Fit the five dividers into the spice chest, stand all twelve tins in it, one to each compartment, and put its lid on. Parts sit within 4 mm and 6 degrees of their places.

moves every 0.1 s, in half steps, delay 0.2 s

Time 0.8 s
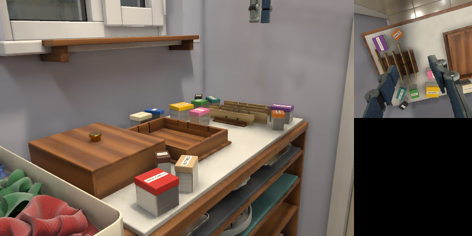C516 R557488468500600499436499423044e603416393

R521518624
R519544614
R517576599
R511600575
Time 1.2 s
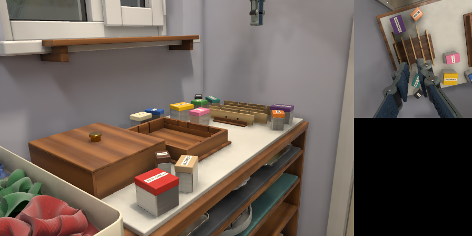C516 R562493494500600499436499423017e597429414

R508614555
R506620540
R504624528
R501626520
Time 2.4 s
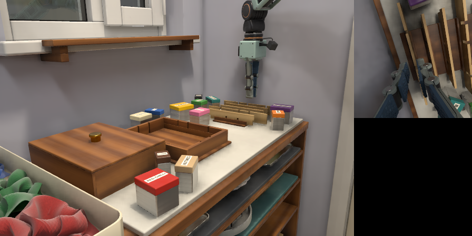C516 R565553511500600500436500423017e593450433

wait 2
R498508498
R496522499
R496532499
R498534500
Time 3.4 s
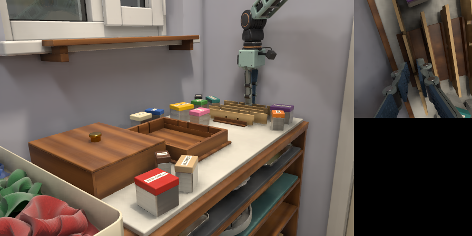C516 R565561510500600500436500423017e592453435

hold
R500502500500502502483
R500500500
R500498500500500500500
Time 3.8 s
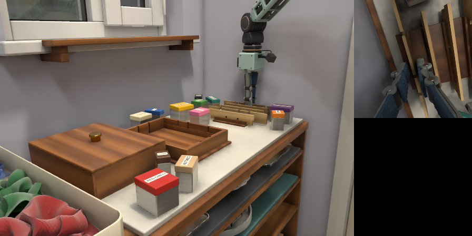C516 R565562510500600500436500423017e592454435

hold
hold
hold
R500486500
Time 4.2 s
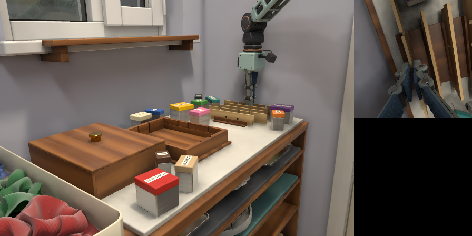C516 R565562510499600500436500424004e592453435

R500466500
R500434498
R495414493
R471418468
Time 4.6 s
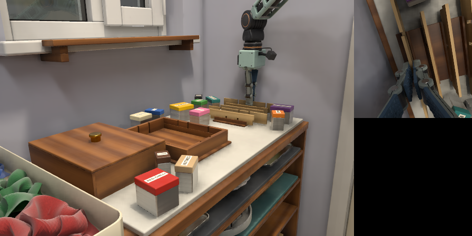C516 R565557510499600500436500424004e593450433

R444436440
R426464422
R420482415
R418494413
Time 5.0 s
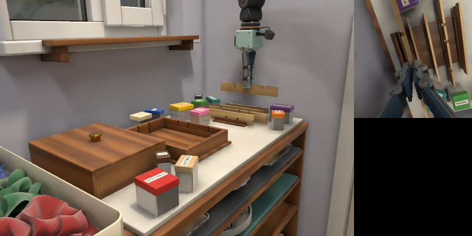C516 R556541501499600501436500424004e590440424

R418496413
R416500413
R416500413
R416500411
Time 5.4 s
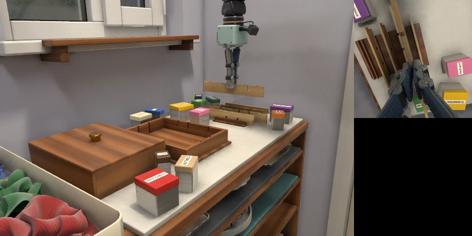C516 R538540482500600500436500424004e583435414

R416498413
R416500413
R418500413
R416500411
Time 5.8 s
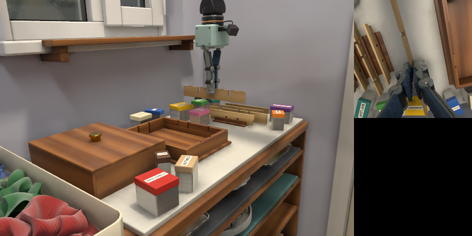C516 R519540464500600500436500424004e576433405

R419502415
R421510417
R423518420
R438530437
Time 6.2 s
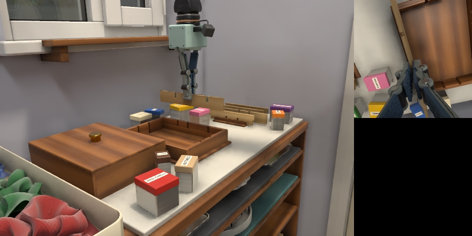C516 R501540445500600500436500424004e567435398

R455538456
R476536477
R493526491
R500512500
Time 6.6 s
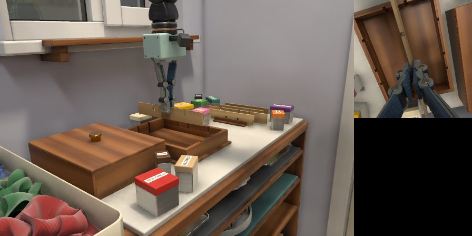C516 R489547432500600500436500423004e560440395

hold
hold
R503502493498500498500
R504504487497500496500
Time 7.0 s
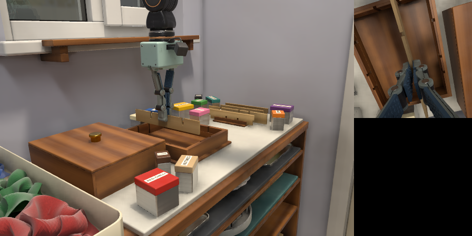C516 R489549432500600500436500424004e560441396

R503508491497500496500
R500508498
R500510500
R500510500
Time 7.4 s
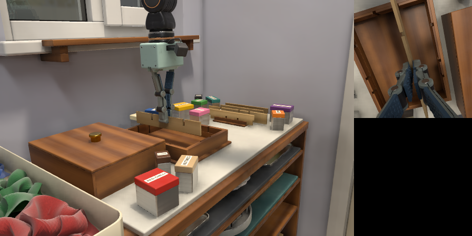C516 R489551430502600498436500424004e559442396

R500508500
R498506500
R496504501
R496504503
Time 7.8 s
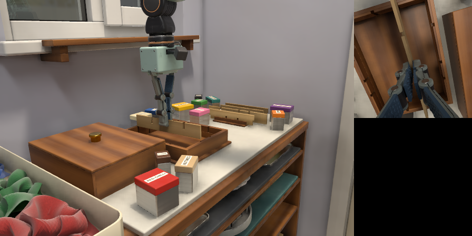C516 R489552430502600498436500424004e559443396

R499504504
R501506504
R500506502
R498508498502500500500
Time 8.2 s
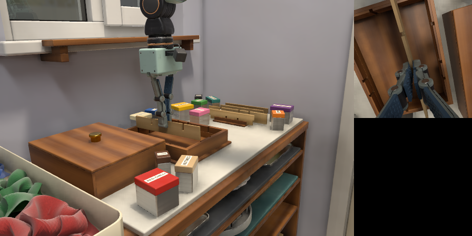C516 R489553430502600498436500423004e558443396

R500506498502500502500
R502506500
R502502500500500502500
hold
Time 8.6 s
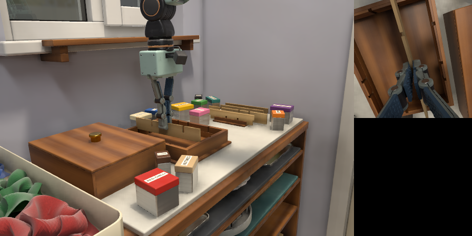C516 R489555430501600499436500423004e558443396

hold
hold
R500510500
R500522500502500502500
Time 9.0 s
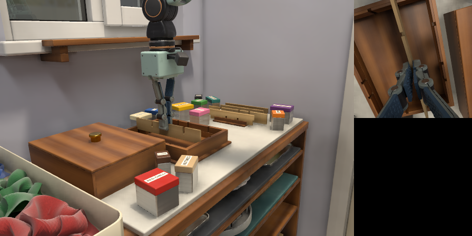C516 R489555430501600499436500423004e558443396

R500526500
R500522500
R500518500
R500512500
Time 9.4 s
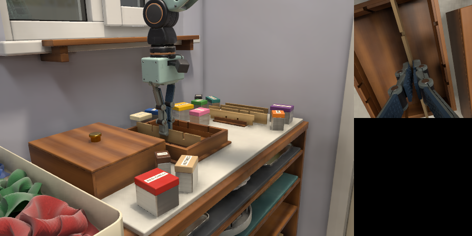C516 R489560430500600500436500423004e557444396

R500506500
hold
hold
hold
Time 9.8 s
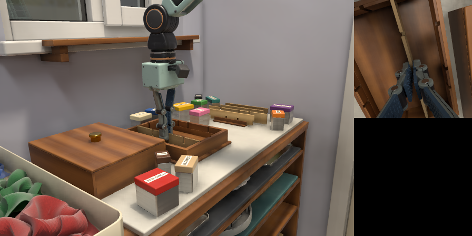C516 R489561430500600500436500423004e557445396

R500500500500500500514
R500500500500500500507
hold
hold
R500492500
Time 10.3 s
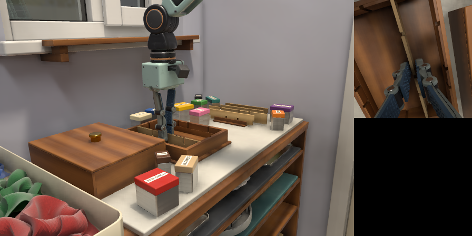C516 R489561430500600500436500423013e557445396

R500478498
R505454503500504500500
R514428512500512500500
R530426528498530498504
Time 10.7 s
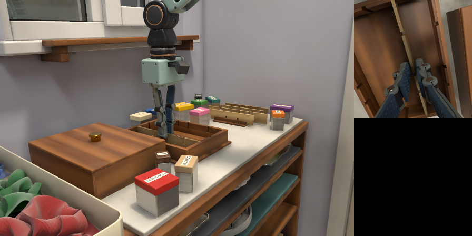C516 R489556430500600500435500424013e558442396

R549452543498554498500
R557476554496570499500
R557488554496574499500
R552494551496576499500
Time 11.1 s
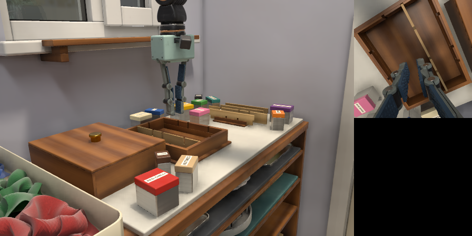C516 R499545439500600499412500452017e565436395

R548496547496576499500
R547498545496578499500
R545500544496578499500
R545502542496578501500
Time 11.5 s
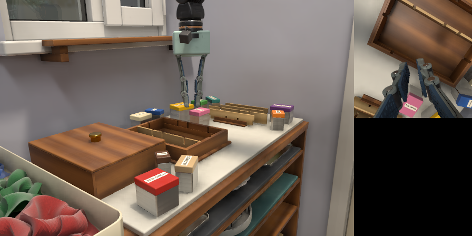C516 R510544449499600496400500509017e568435398

R545502542498578502500
R543500542498578502500
R540498540496578503500
R541498542496578503500
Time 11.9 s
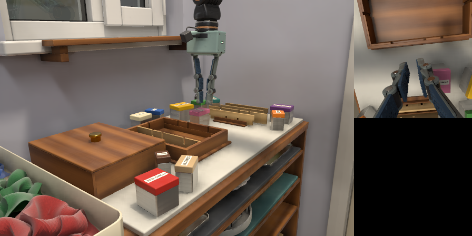C516 R519544458495600495423500564017e570434399

R542500540498576502500
R545500542498576502500
R545500544498576502500
R548502547500578502500
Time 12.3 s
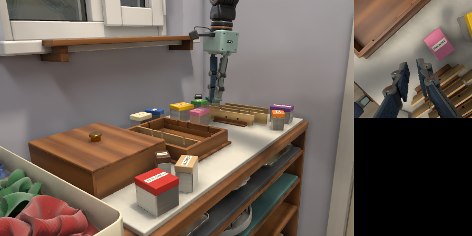C516 R529544467490599497471500596017e572433400

R548506549501578504500
R550510551501576504500
R553514555500572502500
R548522551502564502500
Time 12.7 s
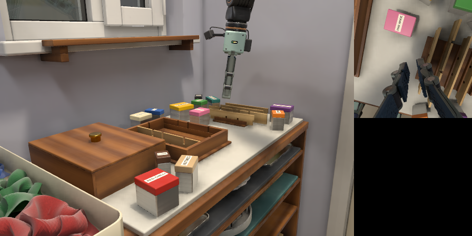C516 R540545478488599503529501596017e573434402

R537532543502550502500
R525536531502532502500
R511530517502514500500
R503520506
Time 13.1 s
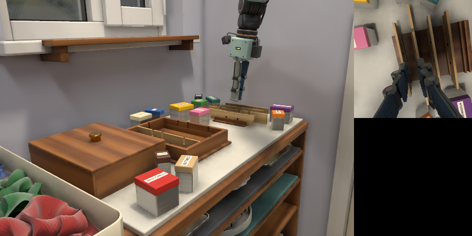C516 R548551488489599508563501577017e571438406

hold
hold
hold
hold
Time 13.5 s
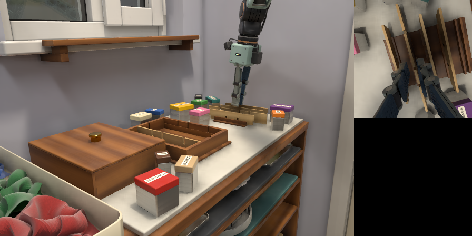C516 R548554488489599509565500576017e570439407

R498512502
R496522503500498498500
R496530503
R496530503
R498524502
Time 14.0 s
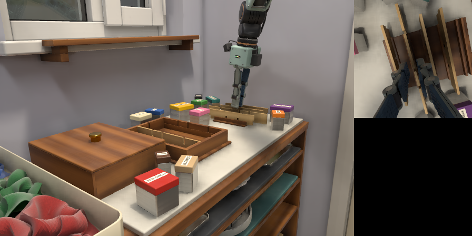C516 R548557489490599509564500577017e568442409

R498516502
R500510500
R500504500
hold
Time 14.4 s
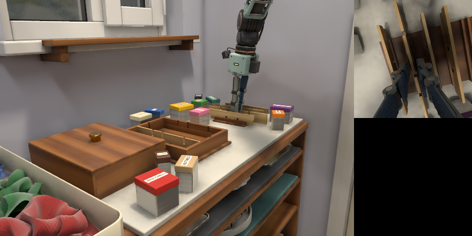C516 R547562489490599509564500577017e568444410

R500500500500500500483
hold
hold
hold
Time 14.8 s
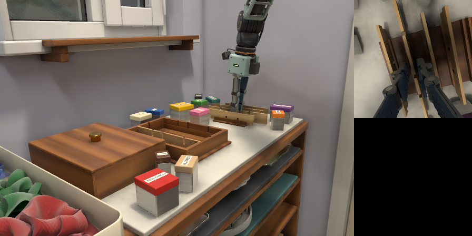C516 R548562489490599509564500577011e568444410

hold
hold
hold
hold
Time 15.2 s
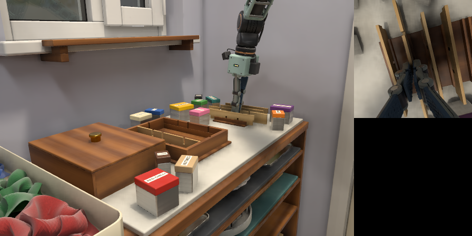C516 R548562489490599509564500577004e568444410

R500484500
R498466498
R486444486500490500500
R472432472498478500500
R460444460498456500500
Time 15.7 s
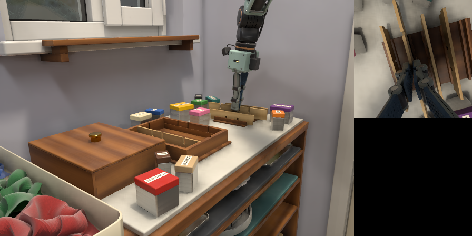C516 R546555488489599509562500579004e569440407

R453462455500436500500
R452478453500426500500
R455486454498424500500
R457494458498424500500
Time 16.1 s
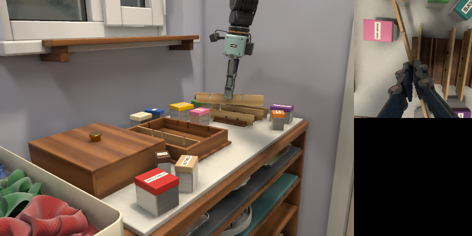C516 R537546479487599503523500597004e572435403

R460498462500424500500
R462498461500424500500
R464498463498424502500
R464500465498424502500
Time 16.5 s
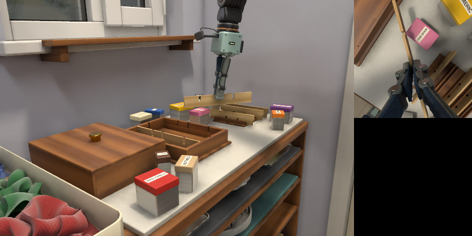C516 R528545470488599495466500594004e573434403

R464502465500424500500
R464500463500424500500
R464500465500424500500
R464500465498422500500
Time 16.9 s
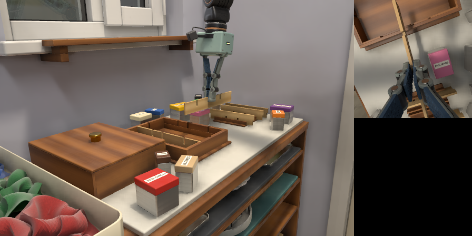C516 R520545462492599489420500560004e571436405

R464500465498424500500
R462500463500426502500
R462500461500426502500
R460500460500424500500
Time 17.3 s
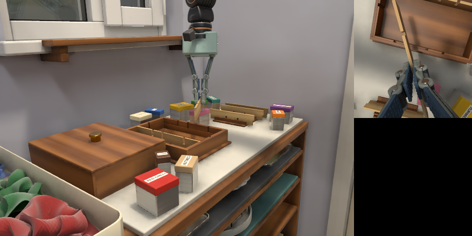C516 R512545455499599486400500506004e568439406

R458502460500424500500
R455504456500426500500
R455504456500432500500
R460508460500440500500
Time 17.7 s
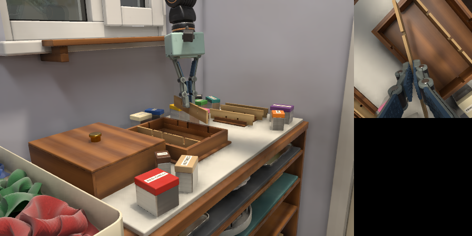C516 R503545445507599487413500451004e563443404

R469514468500456500500
R481520483500474502500
R493522495500490502500
R500512500
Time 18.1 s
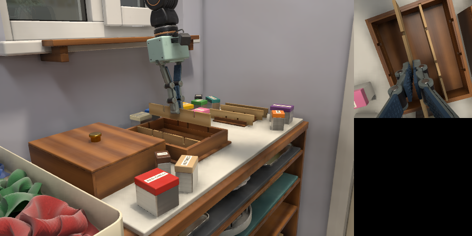C516 R496548439511599491435500424004e559447403

R500502500500500500500
R500500500
hold
hold
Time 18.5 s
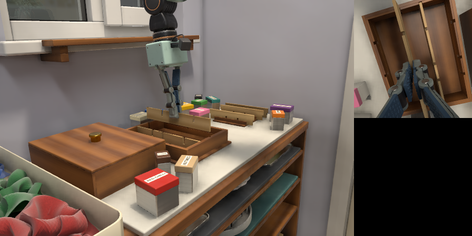C516 R496550439511599491436500423004e558447403

R500504500498500498500
R502510500497500494500
R502512500
R500510500
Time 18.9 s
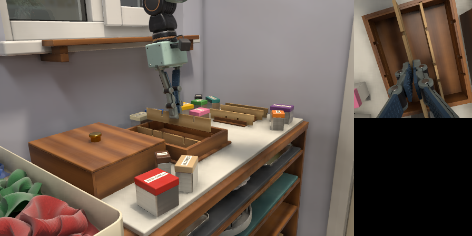C516 R496551439513599489436500423004e557449403

R500506500
R498506500
R496506501
R496504503
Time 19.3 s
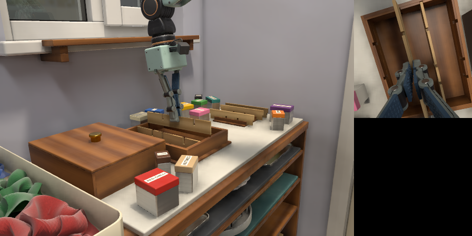C516 R496553439513599489436500423004e557450404

R499506504
R501506504
R498506502
R498504500500500502500
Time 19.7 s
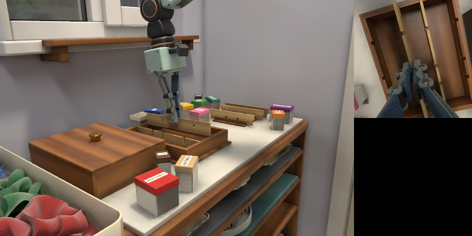C516 R496554439513599489436500423004e556451404

R500506498
R500506500502500502500
R500504500502500502500
hold
